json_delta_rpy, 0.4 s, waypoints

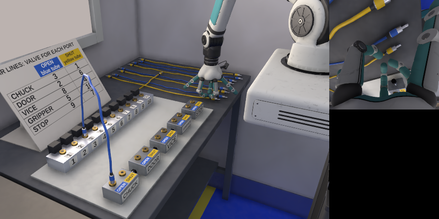R 441 -363 880, 0 0 -100, -21 98 0, 21, tips 0 -18 132, 112 -37 130, 11 15 132, -11 15 132, -113 -36 129. Base. Camera 56 757 1442, 42 -77 -47, -88 -47 -1

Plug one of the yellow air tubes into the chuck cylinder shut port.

{"arm": {"position": {"x": 0.0, "y": 0.6, "z": -22.1}, "rotation": {"roll": -0.1, "pitch": -0.1, "yaw": 0.0}, "thumb": {"thumb_x": 0.0, "thumb_y": 0.3, "thumb_z": 0.2}, "index": {"index_x": 0.3, "index_y": -0.1, "index_z": -0.2}, "middle": {"middle_x": 0.0, "middle_y": 0.1, "middle_z": -0.1}, "ring": {"ring_x": 0.0, "ring_y": -0.1, "ring_z": 0.1}, "little": {"little_x": -0.1, "little_y": 0.0, "little_z": -0.1}}, "base": {"forward": 0.1, "left": -0.1, "turn_left": 0.0}}
